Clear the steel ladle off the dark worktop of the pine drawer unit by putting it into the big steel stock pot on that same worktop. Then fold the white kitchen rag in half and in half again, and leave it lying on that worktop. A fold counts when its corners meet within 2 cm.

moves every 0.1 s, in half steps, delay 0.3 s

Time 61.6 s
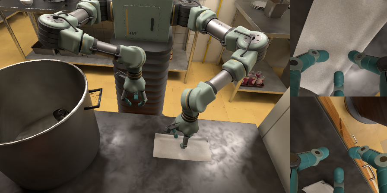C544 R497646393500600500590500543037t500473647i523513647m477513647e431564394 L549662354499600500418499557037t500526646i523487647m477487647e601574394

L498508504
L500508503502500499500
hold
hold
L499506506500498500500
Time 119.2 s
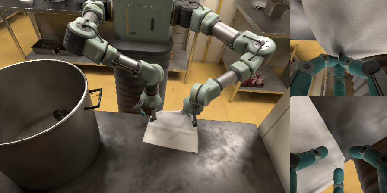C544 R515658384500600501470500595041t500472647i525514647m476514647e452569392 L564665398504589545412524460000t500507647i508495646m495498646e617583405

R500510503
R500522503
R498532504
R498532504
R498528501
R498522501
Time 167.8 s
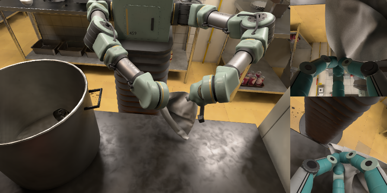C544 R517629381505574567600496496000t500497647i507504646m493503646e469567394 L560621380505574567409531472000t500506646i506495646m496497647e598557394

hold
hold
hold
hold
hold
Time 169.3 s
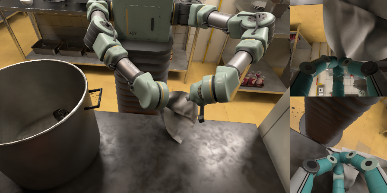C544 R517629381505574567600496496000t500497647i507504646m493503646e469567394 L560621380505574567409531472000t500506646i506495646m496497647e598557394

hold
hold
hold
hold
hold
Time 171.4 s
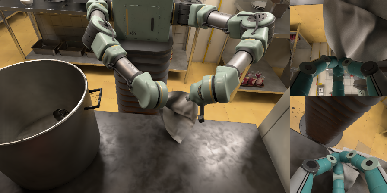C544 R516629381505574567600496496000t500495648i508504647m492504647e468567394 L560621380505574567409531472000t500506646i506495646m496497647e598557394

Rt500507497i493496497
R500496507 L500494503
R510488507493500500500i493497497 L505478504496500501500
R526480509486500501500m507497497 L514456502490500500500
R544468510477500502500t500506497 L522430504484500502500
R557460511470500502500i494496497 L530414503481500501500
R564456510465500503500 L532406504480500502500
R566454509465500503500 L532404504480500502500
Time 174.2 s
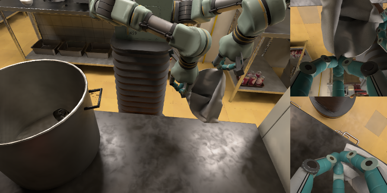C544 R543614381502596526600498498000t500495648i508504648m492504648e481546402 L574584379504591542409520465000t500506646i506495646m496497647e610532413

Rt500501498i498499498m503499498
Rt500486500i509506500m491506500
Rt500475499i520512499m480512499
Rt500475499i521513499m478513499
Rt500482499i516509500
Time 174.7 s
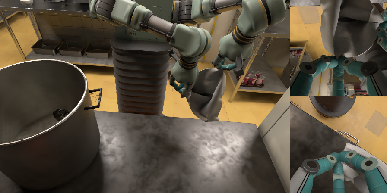C544 R543614381502596526600498498000t500495648i508504648m492504648e481546402 L574584379504591542409520465000t500506646i506495646m496497647e610532413

hold
hold
hold
R496498505496496498500
R492498506494488495500
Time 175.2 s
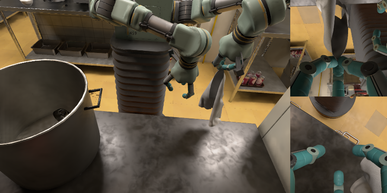C544 R543614381502596526600498498053t500466647i530517647m470517646e481546402 L574584379504591542409520465000t500506646i506495646m496497647e610532413

R487496507489478491500
R484496504486470488500
R482494506485464486500
R482494506484462484500
R482494506482462486500
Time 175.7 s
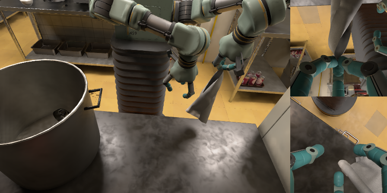C544 R542614381503597523600496504055t500465647i531518647m469518646e478545401 L574584379504591542409520465000t500506646i506495646m496497647e610532413

R480496507482462486500
R480496507482464486500
R480496507484464484500
R480496507484464484500
R483496507484462484500
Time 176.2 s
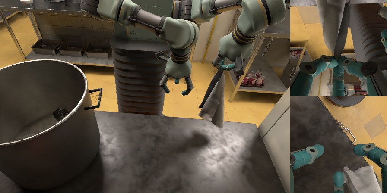C544 R539613381509599512593487534055t500465647i531518647m469518646e468541400 L574584379504591542409520465000t500506646i506495646m496497647e610532413

R483498507482462486500
R482498506482462486500
R482498506482464486500
R482498506484464484500
R483498507484464484500
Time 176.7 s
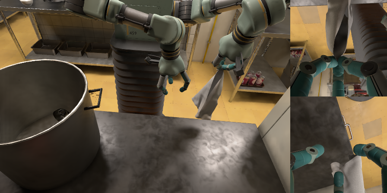C544 R535613382519598503578483561055t500465647i531518647m469518646e457540399 L574584379504591542409520465000t500506646i506495646m496497647e610532413

R485498506482462486500
R485498506482462486500
R485500506482464486500
R485500506484464484500
R485500506484464484500
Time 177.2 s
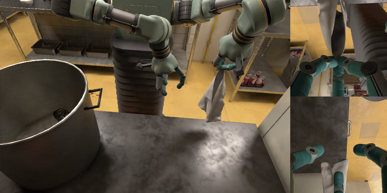C544 R532613382530595497555485582055t500465647i531518647m469518646e447542398 L574584379504591542409520465000t500506646i506495646m496497647e611532413

R485500506485464486500
R486500505483466487500
R488498504486472488500
R489500505489476491500
R492500506493482493500
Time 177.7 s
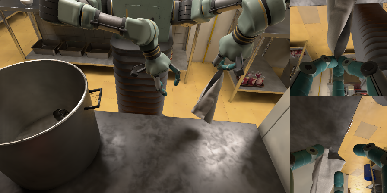C544 R529613383542591496527492596055t500465647i531518647m469518646e437546397 L574584379504591542409520465000t500506646i506495646m496497647e611532413

R494498505494486495500
R495498504495492496500
hold
hold
hold
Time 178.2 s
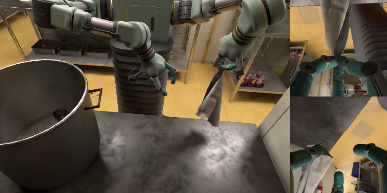C544 R528614384549587496509499600055t500465647i531518647m469518646e431550397 L574584379504591542409520465000t500506646i506495646m496497647e611532413

hold
hold
hold
hold
hold
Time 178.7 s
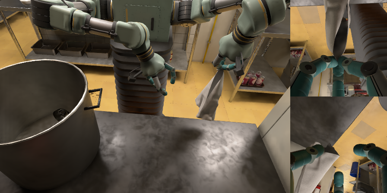C544 R528614384549587496508500600055t500465647i531518647m469518646e430550397 L574584379504591542409520465000t500506646i506495646m496497647e611532413

hold
hold
hold
hold
hold
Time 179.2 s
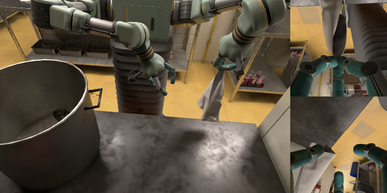C544 R528614384549587496508500600055t500465647i531518647m469518646e430550397 L574584379504591542409520465000t500506646i506495646m496497647e611532413

hold
hold
hold
hold
hold
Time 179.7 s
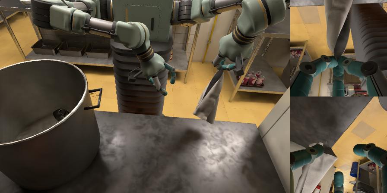C544 R528614384549587496508500600055t500465647i531518647m469518646e430550397 L574584379504591542409520465000t500506646i506495646m496497647e611532413

hold
hold
hold
hold
hold
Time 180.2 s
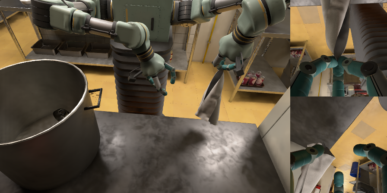C544 R528614384549587496508500600055t500465647i531518647m469518646e430550397 L574584379504591542409520465000t500506646i506495646m496497647e611532413

hold
hold
hold
hold
hold
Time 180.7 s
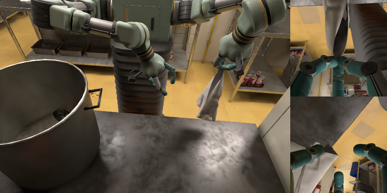C544 R528614384549587496508500600055t500465647i531518647m469518646e430550397 L574584379504591542409520465000t500506646i506495646m496497647e611532413

hold
hold
hold
hold
hold
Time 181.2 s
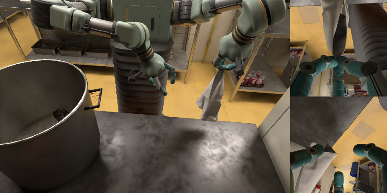C544 R528614384549587496508500600055t500465647i531518647m469518646e430550397 L574584379504591542409520465000t500506646i506495646m496497647e611532413

hold
hold
hold
hold
hold
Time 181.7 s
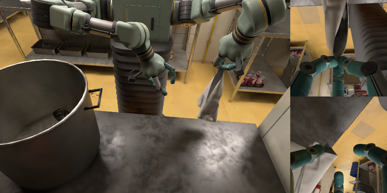C544 R528614384549587496508500600055t500465647i531518647m469518646e430550397 L574584379504591542409520465000t500506646i506495646m496497647e611532413

hold
hold
hold
hold
hold
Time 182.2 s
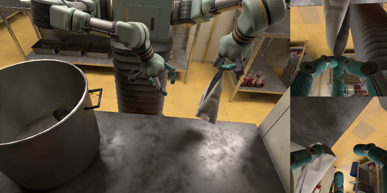C544 R528614384549587496508500600055t500465647i531518647m469518646e430550397 L574584379504591542409520465000t500506646i506495646m496497647e611532413

hold
hold
hold
hold
hold
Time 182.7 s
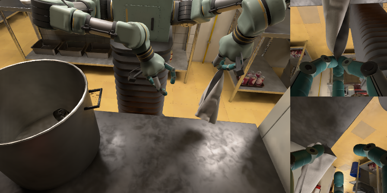C544 R528614384549587496508500600055t500465647i531518647m469518646e430550397 L574584379504591542409520465000t500506646i506495646m496497647e611532413

hold
hold
hold
hold
hold
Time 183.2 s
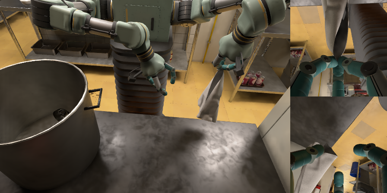C544 R528614384549587496508500600055t500465647i531518647m469518646e430550397 L574584379504591542409520465000t500506646i506495646m496497647e611532413

hold
hold
hold
hold
hold
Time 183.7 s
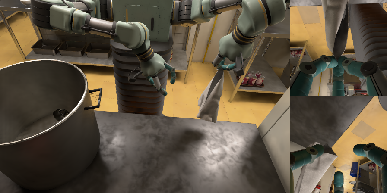C544 R528614384549587496508500600055t500465647i531518647m469518646e430550397 L574584379504591542409520465000t500506646i506495646m496497647e611532413

hold
hold
hold
hold
hold
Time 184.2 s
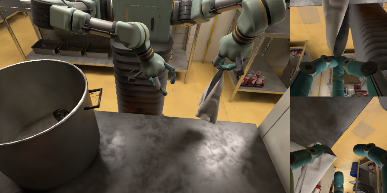C544 R528614384549587496508500600055t500465647i531518647m469518646e430550397 L574584379504591542409520465000t500506646i506495646m496497647e611532413

hold
hold
hold
hold
hold
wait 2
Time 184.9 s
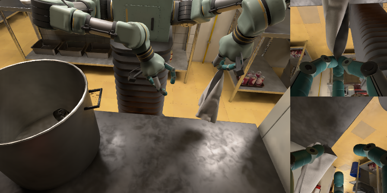C544 R528614384549587496508500600055t500465647i531518647m469518646e430550397 L574584379504591542409520465000t500506646i506495646m496497647e611532413

hold
hold
hold
hold
hold
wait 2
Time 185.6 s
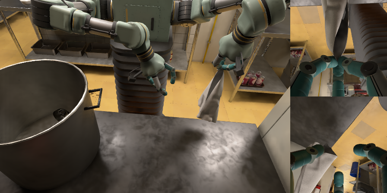C544 R528614384549587496508500600055t500465647i531518647m469518646e430550397 L574584379504591542409520465000t500506646i506495646m496497647e611532413

hold
hold
hold
hold
hold
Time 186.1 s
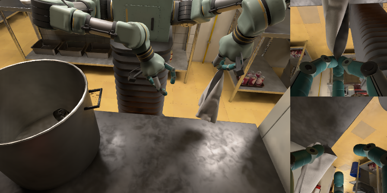C544 R528614384549587496508500600055t500465647i531518647m469518646e430550397 L574584379504591542409520465000t500506646i506495646m496497647e611532413

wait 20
Re504492502
Re511466509
Re519444516
Re526436519
Re527436520
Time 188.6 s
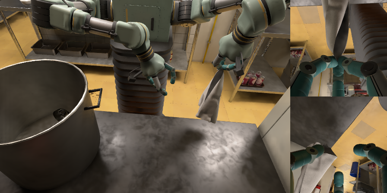C544 R528614384549587496508500600055t500465647i531518647m469518646e430549397 L574584379504591542409520465000t500506646i506495646m496497647e611532413

Re530440521
Re531448519
Re521470512
hold
hold
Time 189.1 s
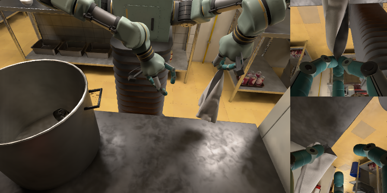C544 R528614384549587496508500600055t500465647i531518647m469518646e436535402 L574584379504591542409520465000t500506646i506495646m496497647e610532413

hold
hold
R501498504500500497500 L500496503498508501500
R505498504501500494500 L500496503498518501500
R508498504500500493500 L498498504498526501500
R510500503499500491500 L497498502498532501500
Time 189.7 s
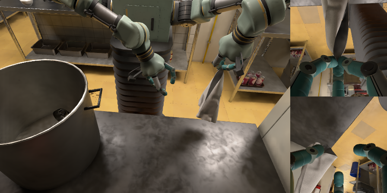C544 R528614383549587496508500600055t500465647i531518647m469518646e438530404 L574584379504591542409520465000t500506646i506495646m496497647e610532413

R511500505497498490500 L497498502498536501500
R512500506499500488500 L497496502498538501500
R514500505499500488500 L497498502498538501500
R516500506499500486500 L498498504498538501500
R518500504499500486500 L498498504498538501500
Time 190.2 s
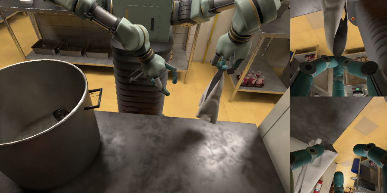C544 R530614384555584496507500600055t500465647i531518647m469518646e437532403 L574584378512591539403519486000t500506646i506495646m496497647e609530413

R518500504499500486500 L498498504498538501500
R517500503498500487500 L498498504498538501500
R518502504497500485500 L498498504498538501500
R518502504497500485500 L498498504498538501500
R516502506499500486500 L498498504498538501500
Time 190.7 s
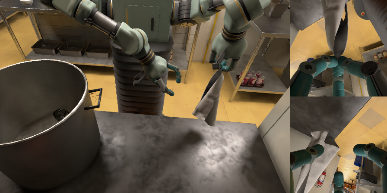C544 R535614384563578496507499600055t500465647i531518647m469518646e437535402 L574584378522592533403517515000t500506646i506496646m497497647e606527414

R516500506499500486500 L498498504498536501500
R516500506499500486500 L498498504498536501500
R515500507498500487500 L498498504497538502500
R514502505499500488500 L498498504497538502500
R514500505497500490500 L498498504498538501500
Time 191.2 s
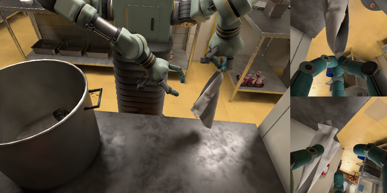C544 R539615384571570495507500600055t500465647i531518647m469518646e437538400 L575584378529592525411517543000t500506646i506496646m497497647e606524415

R514500505499500491500 L498498504498536501500
R512500506499500491500 L498498504498538501500
R509500506500500490500 L500500503498538501500
R509500506499500491500 L501508502498538501500
R509500506499502491500 L503520500498536501500
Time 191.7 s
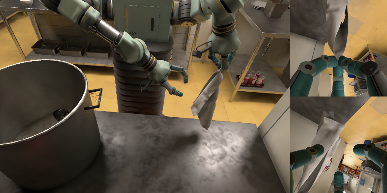C544 R543615384577564495507500600055t500465647i531518647m469518646e440538400 L575585378534593514427517566000t500506646i506496646m497497647e607523417

R509500506 L504538499500534503500
R507500507498500494500 L504552502500532503500
R505500506499500496500 L502552503500528503500
R502500506499500496500 L500542503500524503500
R502500506499500496500 L497530502500518500500
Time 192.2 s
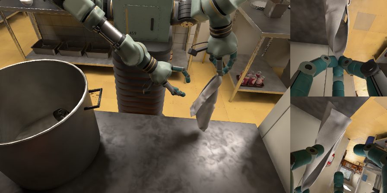C544 R545615384580559494508500600055t500465647i531518647m469518646e445535401 L576590377535594503449516584000t500506646i506496646m497497647e610524419

L495520504500514500500
R502498506500500497500
L498502504m534521463
hold
hold
